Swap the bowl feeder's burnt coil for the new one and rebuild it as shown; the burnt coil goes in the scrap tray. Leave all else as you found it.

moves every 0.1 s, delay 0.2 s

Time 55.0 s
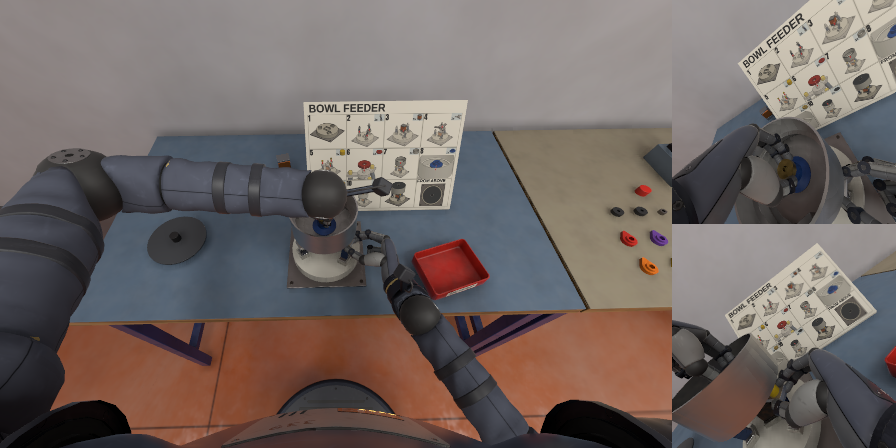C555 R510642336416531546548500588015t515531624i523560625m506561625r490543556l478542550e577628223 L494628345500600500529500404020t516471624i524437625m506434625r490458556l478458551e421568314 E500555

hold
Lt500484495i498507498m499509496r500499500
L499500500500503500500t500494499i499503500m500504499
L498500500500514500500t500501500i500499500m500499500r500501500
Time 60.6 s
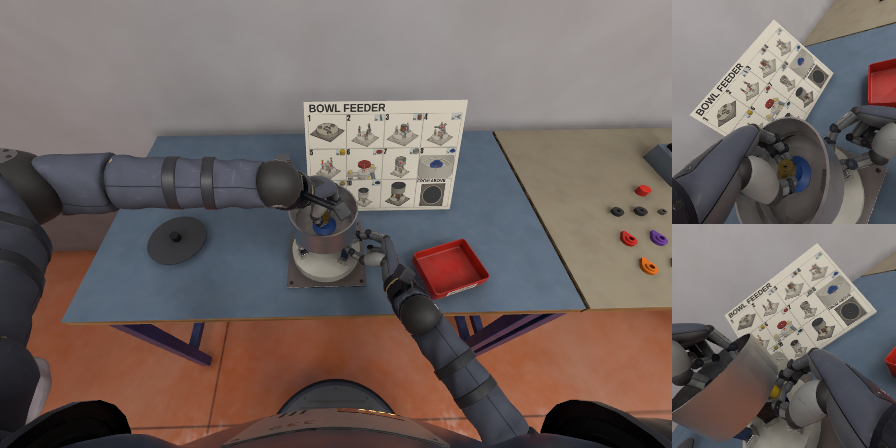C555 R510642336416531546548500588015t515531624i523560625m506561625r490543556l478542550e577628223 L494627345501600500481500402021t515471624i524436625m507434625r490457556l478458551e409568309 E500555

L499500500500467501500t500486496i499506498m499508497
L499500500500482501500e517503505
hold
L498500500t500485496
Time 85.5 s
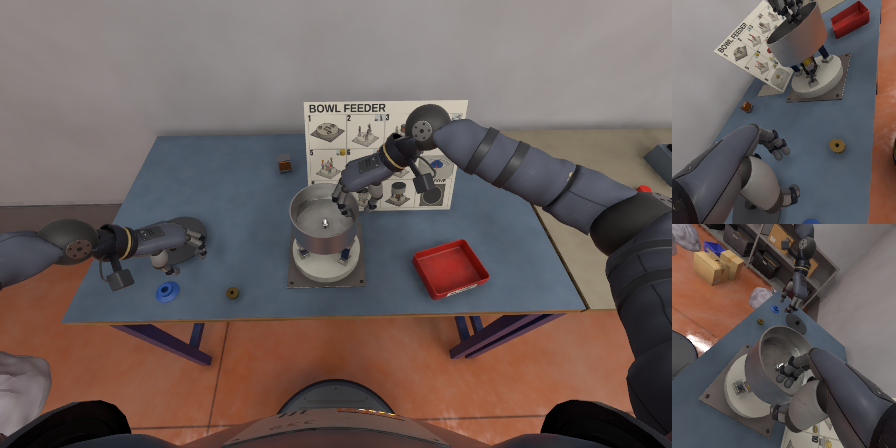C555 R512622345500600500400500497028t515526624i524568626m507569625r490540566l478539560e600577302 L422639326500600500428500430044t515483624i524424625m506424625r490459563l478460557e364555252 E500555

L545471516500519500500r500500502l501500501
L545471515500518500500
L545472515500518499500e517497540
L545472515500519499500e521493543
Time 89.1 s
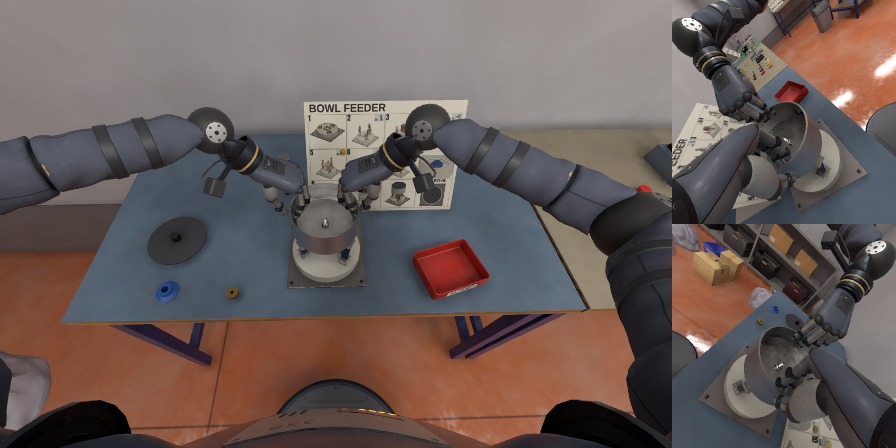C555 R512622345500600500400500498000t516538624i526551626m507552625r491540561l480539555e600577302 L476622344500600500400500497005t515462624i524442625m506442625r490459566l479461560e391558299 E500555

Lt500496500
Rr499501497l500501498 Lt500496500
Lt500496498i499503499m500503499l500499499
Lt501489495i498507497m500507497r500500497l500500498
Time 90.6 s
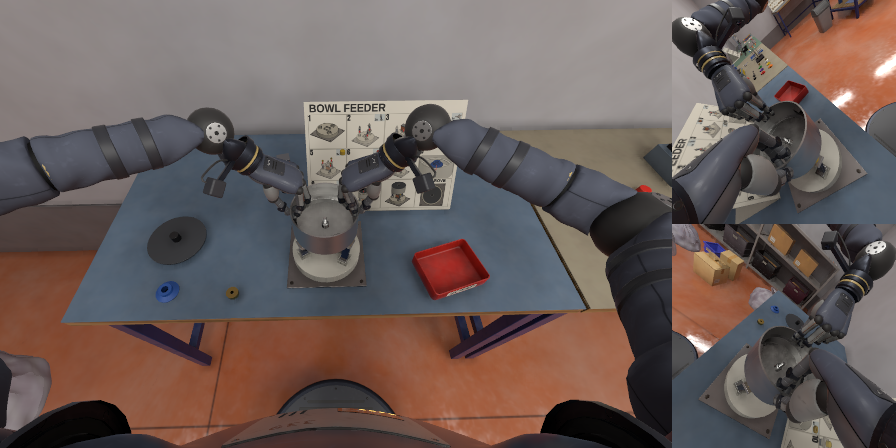C555 R512622345500600500400500497000t515538624i523551626m507552625r490543556l478541551e600577302 L476622344500600500400500497000t515457623i524443625m506443624r490459558l479461553e391559299 E500555

R498472500 L497472500r500499499l500499499
R485469501 L485469501
R470474502e478487517 L470474502
R455487504e467491520 L455487504
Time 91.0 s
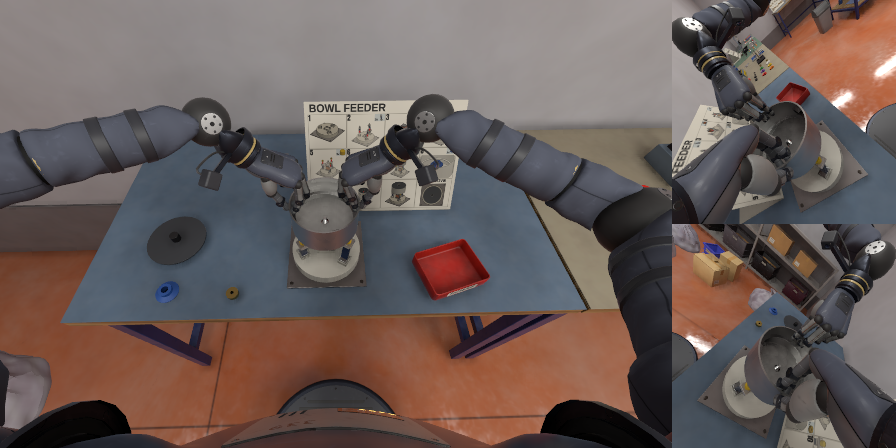C555 R511614345500600500400500498000t515538624i523551626m507552625r490543556l478541551e598573304 L474614344500600500400500497000t515457623i524443625m506443624r490458557l478459551e388555297 E500555

R446501506e457498520 L446501506t502484493i498510496r499499499l500499500
R445511506e454505516 L445512506
R448517505e454506512 L448517506
R453525504e455509508 L453524505
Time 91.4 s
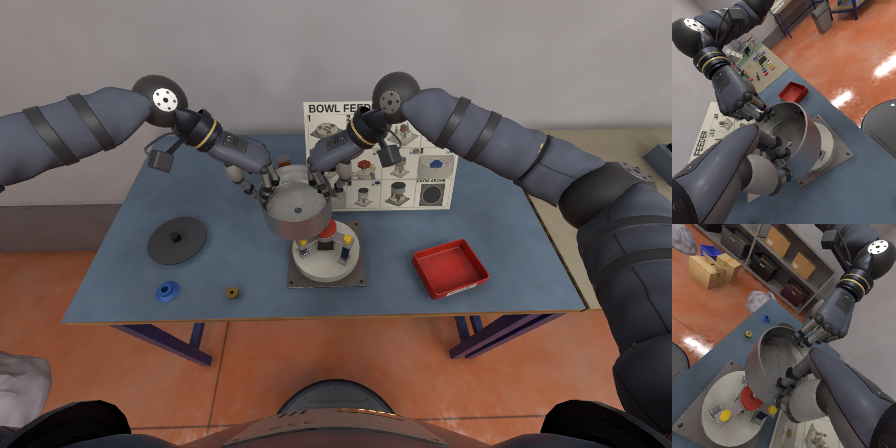C555 R489612348500600500400500497000t515538624i523551626m507552625r490543556l478541551e581572312 L452612347500600500400500497000t515457623i524443625m506443624r490457556l478458551e380555288 E500555

R457532504e457513503 L457531504
R461539504e459517499 L461538504
R465544504t504522491i497488495l500501500e461518496 L465543504
R468547503e461518493 L468545503
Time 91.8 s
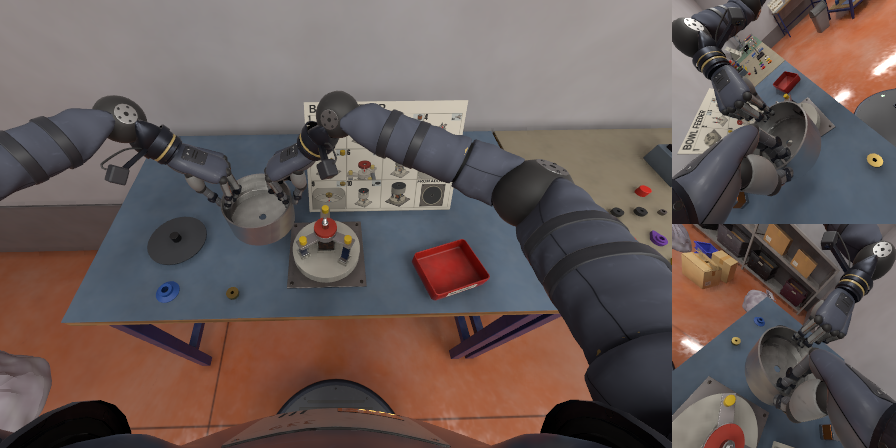C555 R471623350500600500400500497000t515538624i523551626m507552625r490543556l478541551e561577314 L434623349500600500400500497000t515457623i524444625m506443624r489457556l478458551e376560283 E500555

R471546502e461512493 L471544503
R479543501e467511491 L479542502
R488539501e474513490 L488537500
R496528501 L495526500
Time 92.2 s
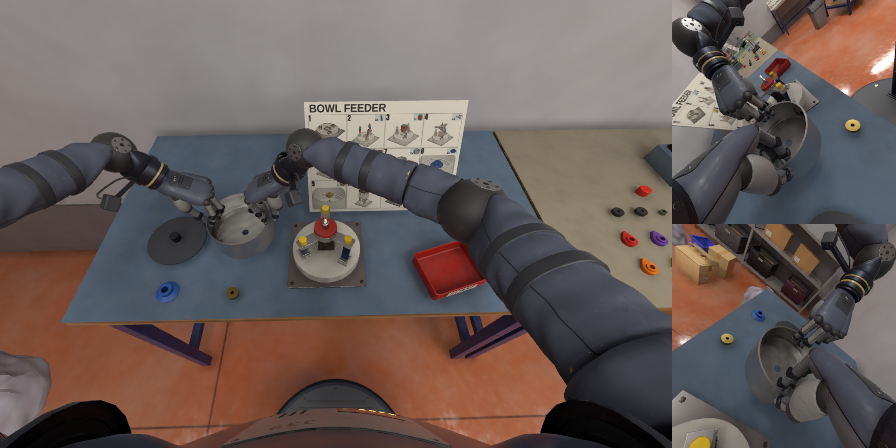C555 R457645351500600499400500497000t515538624i522551626m507552625r490543556l478542551e545583311 L420645350500600500400500497000t515457623i524444625m506443624r489457556l478458551e379568283 E500555

R500516500 L499515500
R501507500 L501505500
hold
hold
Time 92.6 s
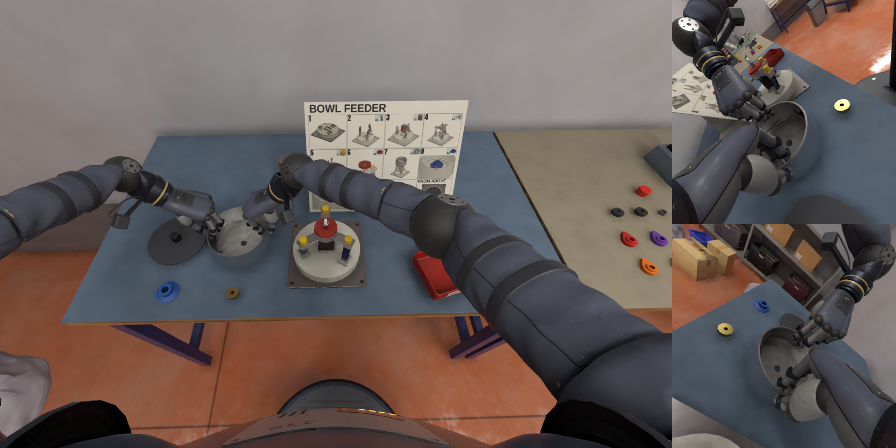C555 R455653352500600500400500497000t515538624i522551626m507552625r490543556l478542551e540586308 L419654350500600500400500497000t515457623i524444625m506443624r489457556l478458551e381572284 E500555

hold
Rt502517494i499491497m499493497 L500500500t501487495i498508497m500506497
Rt501506498i500497499m500498499 Lt500496498i499503499m500502499
Rt500499500i500501500m500501500 Lt500501500i500499500m500499500
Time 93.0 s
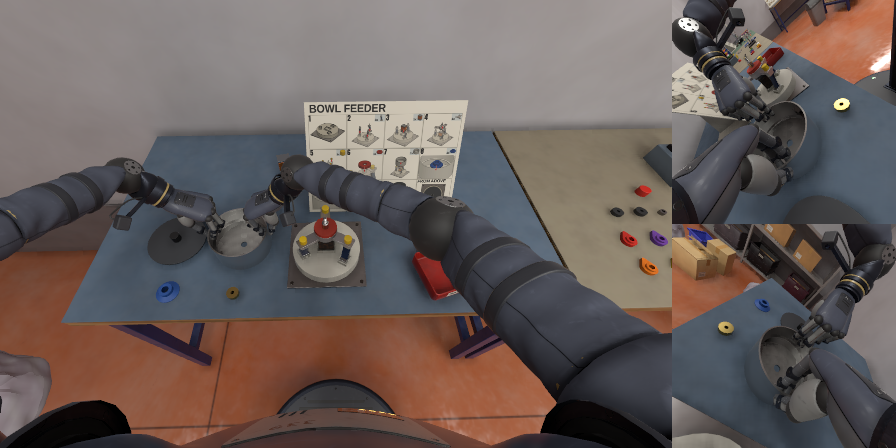C555 R455653352500600500400500497000t515538624i523551626m507552625r490543556l478542551e540586308 L419654351500600500400500497000t515458623i524444625m506443624r489457556l478458551e381572284 E500555

R501497499t500498500i499502500m500502500 Lt500502500i500498500m500498500
R501487499t500497500i500503500m500503500 Lt500503500i500496500m500497500
R502475500500501500500t500496500i500504500m500504500 L500499499500499500500t500504500i500496500m500496500
R509464500498505502500t500489500i499515499m500513499r500499502l501498502 Lt500515500i500488500m500488500r500502504l501502502
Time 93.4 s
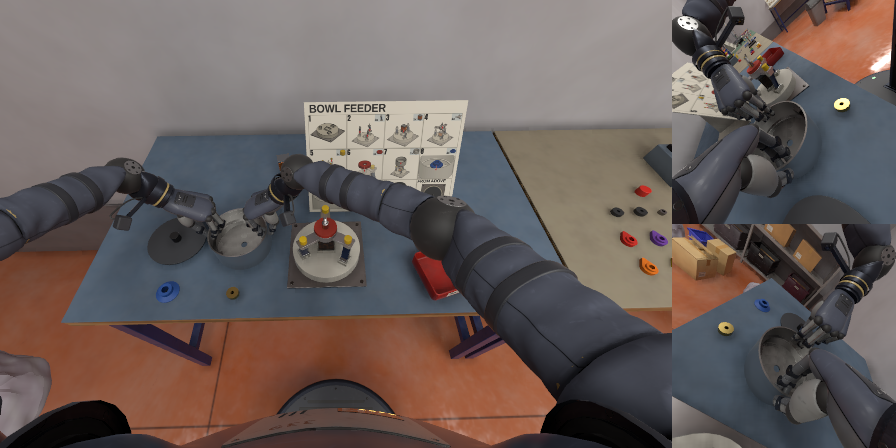C555 R455651352500600500400500497004t515535624i523554626m507555625r490543556l478542551e541586309 L419654351500600500400500497004t515460624i524441625m506441624r489457556l478458551e381572284 E500555

R517459498496509504500t500484500i499520499m500518500r500498506l500499503 L501497500500501500500t500522501i500481501m500480501r500501504l500501503
R526460497495512506500t500489500i500516499m499515500r500499504l501498506e550488508 L501485500t500528501i500475500m500474501r500502507l501502506
R533464496495514507500t500494500i501508500r500499503l500499503e555489504 L504474500500499500500t500522500l500501504
R540470495494515507500r500500502l501498503e558493497 L515472498500494500500m500491500r500500504
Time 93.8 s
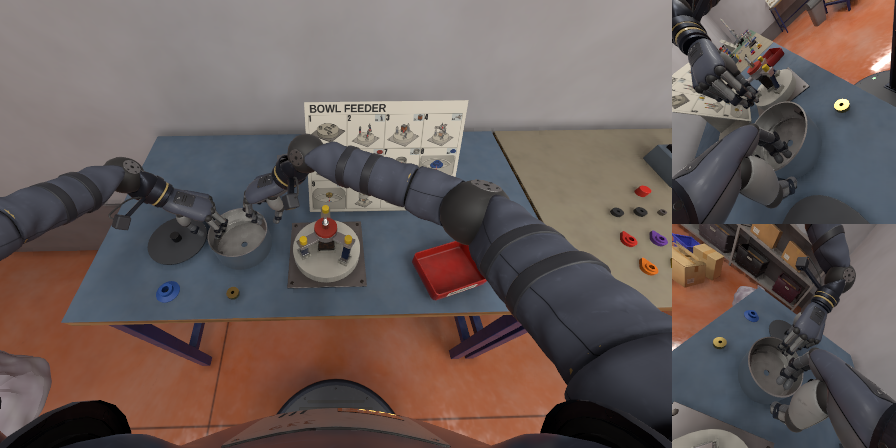C555 R462635351494600497401495510035t515522624i522572625m507571625r490541561l478540554e557580313 L419651351500600500400500498044t515481625i524422626m506421626r490459560l478460554e380571284 E500555

R543475494493515507500i501500500l501499503e557496491 L527474497500489500500r500500502l500500502
R544481493494514507500r500500502l501500503e554498487 L538478497500485500500r500500502
R545486493494514506500r500500502l500500502e551499483 L545482497500482500500i500499500l501500502e496486498
R545490494494514506500r500500502e549500479 L547484496500481500500r500500502e499486502
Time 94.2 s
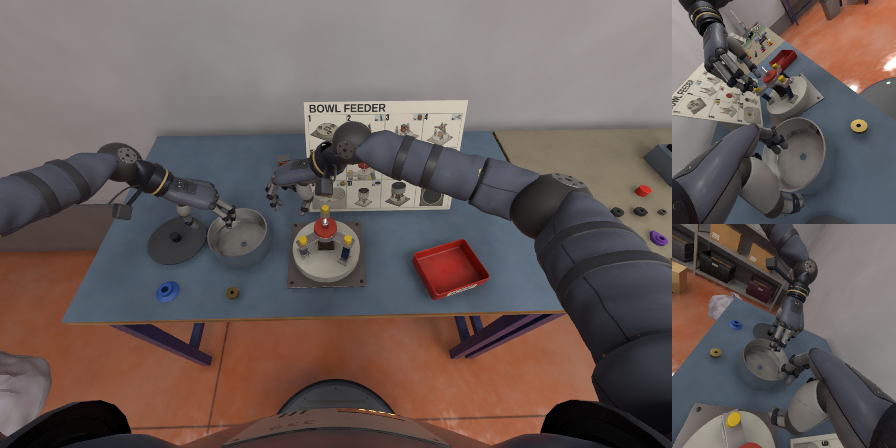C555 R480623348482598491407486533038t515520624i524573625m506574625r490541563l479539558e582578310 L429640350499600500402499483067t515494624i524412625m506412626r490459564l478461558e377565281 E500555

R546492495494515507500r500500502l500500501e547500475 L547483496500481499500l501500501e502487506
R548494494494515507500e547500470 L547484496500481499500e505487510
R549494493494515507500e545498467 L547483496500481499500
R550494493494515507500e543495464 L547483496500481500500
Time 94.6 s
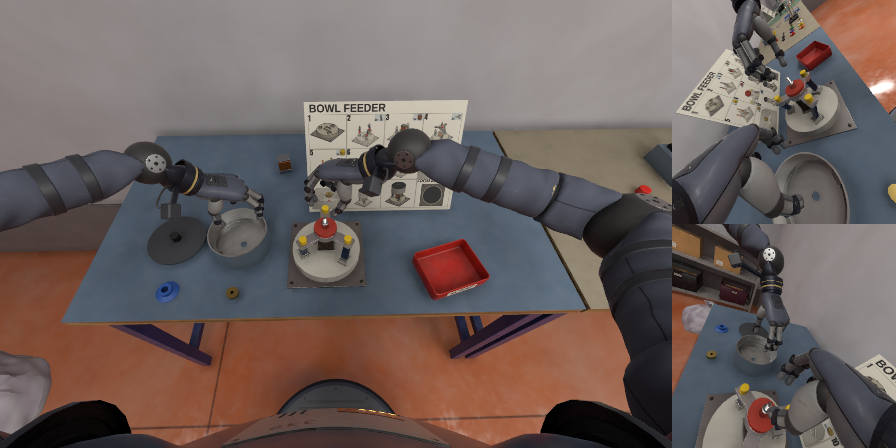C555 R502619345468594488420480557038t515520624i524573625m506574625r490541565l479539560e603578299 L452632348500600500412500453068t515494624i524412625m506412626r490459566l479461559e377559284 E500555

R550494493494515507500r500499501e540492462 L546484496500481500500
R549494493494515507500 L545485496500480500500
R546495493494514507500 L544485497500480499500
R536496494495511505500 L544487497500482499500
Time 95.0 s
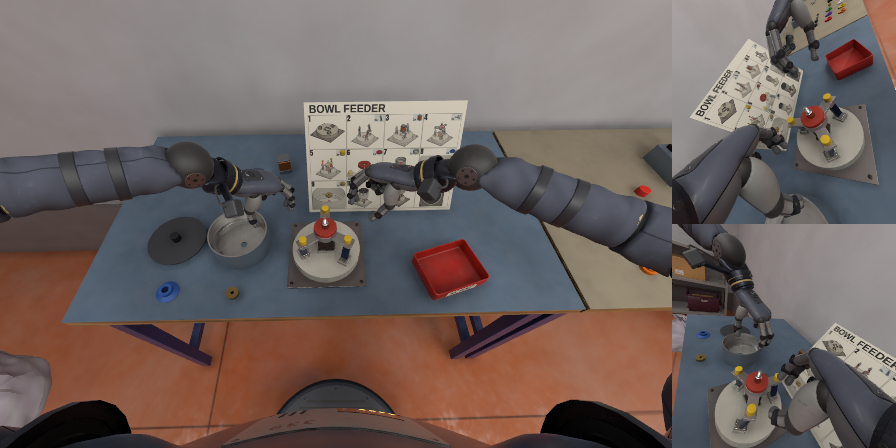C555 R521617343457590489435478573038t515520624i524573625m506574625r490540566l479539560e621575282 L470626346499600500426499432068t515494624i524412625m506412626r490459566l479461559e384555293 E500555

R525497497497507503500 L543492497500483500500
R512498499498503502500 L540502498500484500500
R503500500499501501500 L536513498500486500500
L521525498500492500500
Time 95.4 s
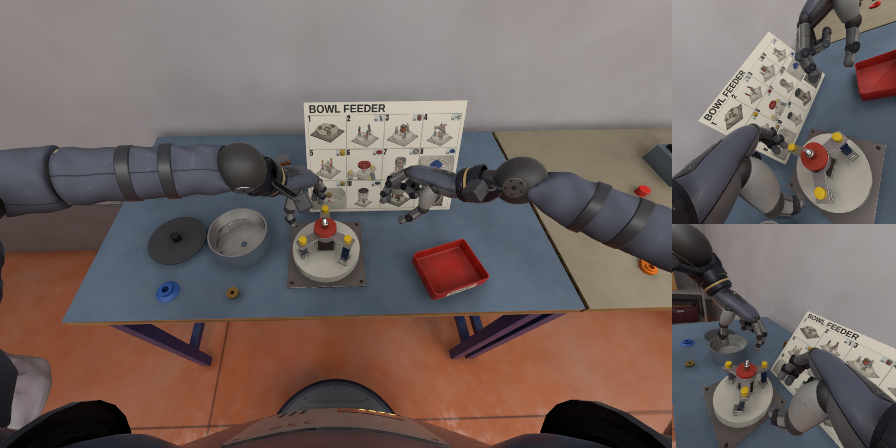C555 R532615341450586490446478581038t515520624i524573625m506574625r490540566l479539560e628572273 L488623345500600500446500416068t515494624i524412625m506412626r490459566l479461559e398560304 E500555

L506533499
L499528499e504514499
L499516499
L499507500
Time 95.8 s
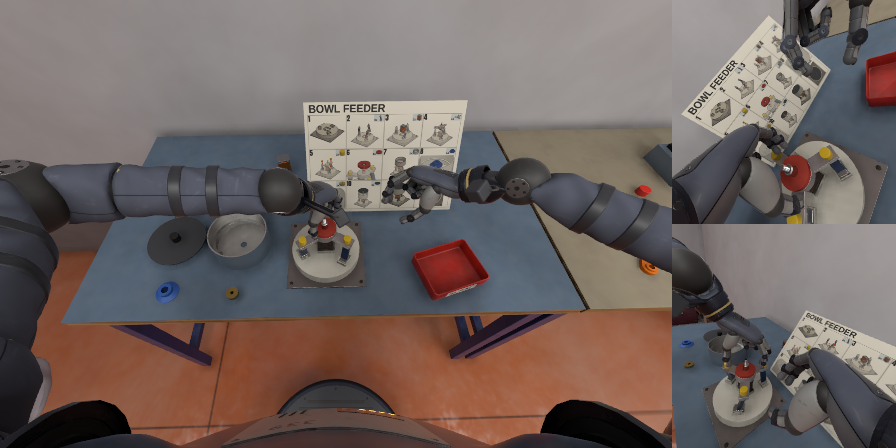C555 R532615341450586490446479582038t515520624i524573625m506574625r490540566l479539560e628572272 L494635345500600499452499412068t515494624i524412625m506412626r490459566l479461559e405568307 E500555

hold
hold
hold
Lt500494500i500505500m501504499
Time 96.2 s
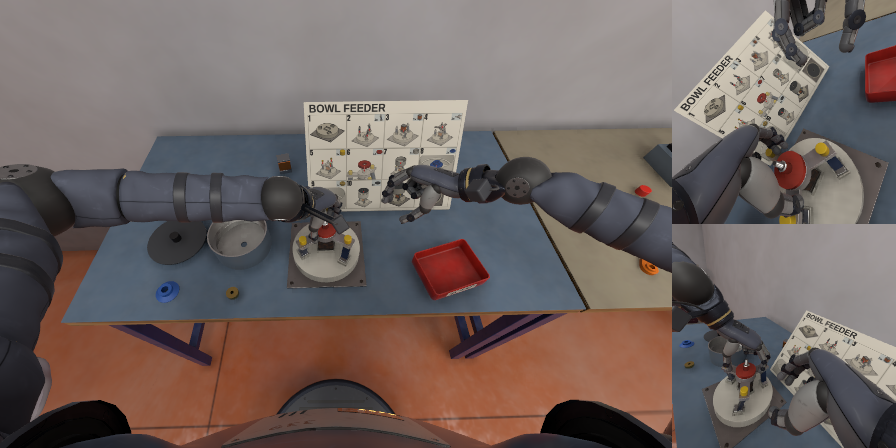C555 R532615341450586490446479582038t515520624i524573625m506574625r490540566l479539560e628572272 L494636345500600500452500412068t515494624i524412625m506412626r490459566l479461559e405569306 E500555

Lt500493500i500506500m501505499
Li500506500m500505500
Lt500495500i500505500m500505500
Lt500495500i500505500m500505500
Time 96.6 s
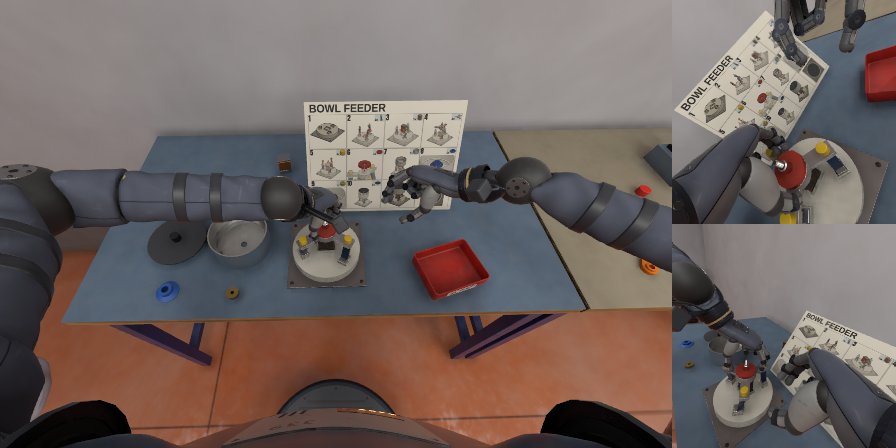C555 R532615341450586490446479582038t515520624i524573625m506574625r490540566l479539560e628572272 L494636345500600500452500412056t515488624i524418625m506417625r490459566l479461559e405569306 E500555

Li500505500m500505500
Lt500496500i500505500m500505500
Lt500501500i500499500m500504500
Lt500497500i499501500m500501500
Lt501491499i499504499m500502499r500500498l500500499
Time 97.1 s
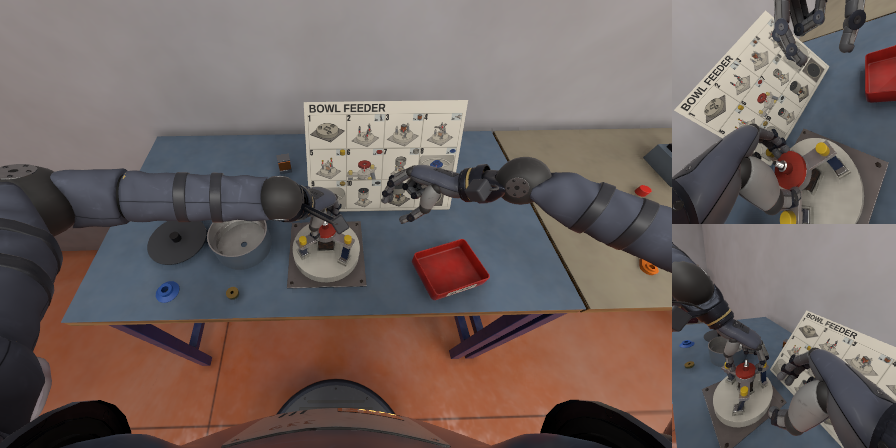C555 R532615341450586490446479582038t515520624i524573625m506574625r490540566l479539560e628572272 L494636345500600500452500412050t515486624i524421625m506422625r490459566l479461559e405569306 E500555

Lt501485498i499507499m500505498r500500497l500500497
Ll501500497
Lt501485498i500508499m500507499r500500497
Lr500500497l501499498
Ll500500498
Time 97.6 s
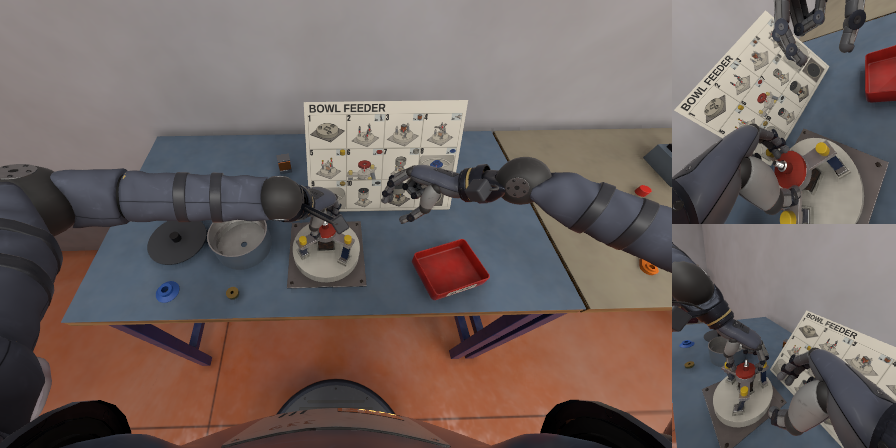C555 R532615341450586490446479582038t515520624i524573625m506574625r490540566l479539560e628572272 L494636345500600500452500412047t515484624i524422625m506423625r490460563l479461556e405569306 E500555

Lr500500497l500500498
Ll500500498
Lr500499497l500499498
hold
R499500500500501500500t500504500i500496500m500496500 L500498500
R495501500499504502500i500499500m500498500r500500499 L500486500r500499498l500499498
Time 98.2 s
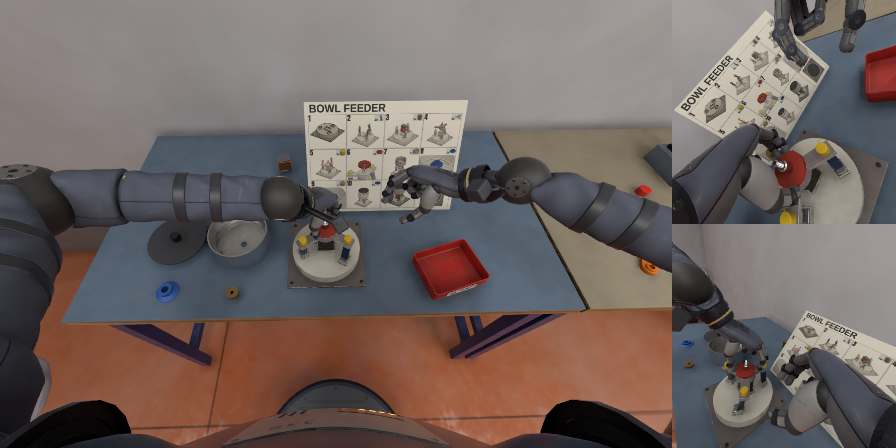C555 R532615341450586490446479582038t515520624i524573625m506574625r490540566l479539560e628572272 L494636345500600500452500412047t515484624i524422625m507423625r490459558l478459553e405569306 E500555

R490503500497508504500t501508499i500497500m500496499r500501498l500500498 L499472499
R485507500495511505500t500501500i500499500m500499500r500501500l501500500 L491465496
R482508500495514506500t500506499i500496499m500496499r500500499l500500499 L481467492e478478491
R479508500495516507500t499500500i500499500m500499500r500500501l500500501 L466483488r500499499e469485481
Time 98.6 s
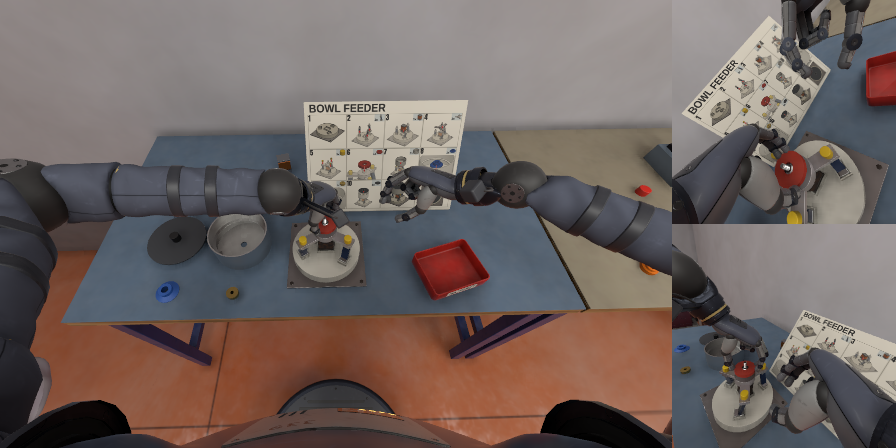C555 R528616341445583492456480588029t515526624i524570625m506570625r490540565l479539559e626574273 L492626344500600500452500412046t515484624i524422625m507423625r490458557l478459551e402564306 E500555

R479507500494516507500t500498500 L455502483e460496470
R479508500494516507500m500501501 L451514481e459501464
R479507500495516507500 L451519482500500500500e462502461
R480508501494516507500 L453521482e465501459
